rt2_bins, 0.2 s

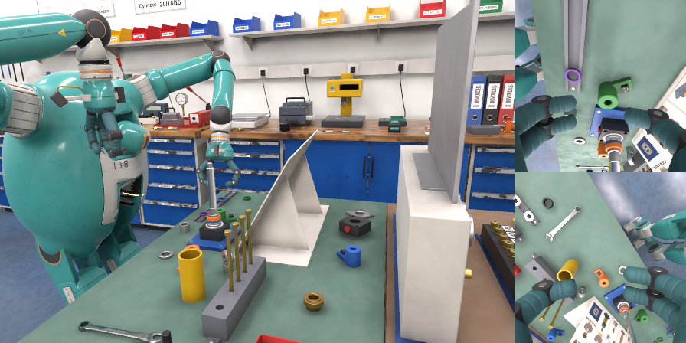R 322 -279 307, 0 0 -100, -84 54 1, 47, tips 0 -33 130, 12 31 131, -12 31 131. L 339 170 100, 5 -34 -94, 99 13 0, 48, tips 0 33 129, 12 -32 131, -12 -32 131. Base. Camera 843 -850 457, -33 91 -26, 94 33 -4

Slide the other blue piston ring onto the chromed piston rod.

0 128 128 128 128 128 128 160 128 128 128 128 128 128 128 128 128 115 161 124 130 128 120 158 128 128 128 128 128 128 128 128 128 128 128 128
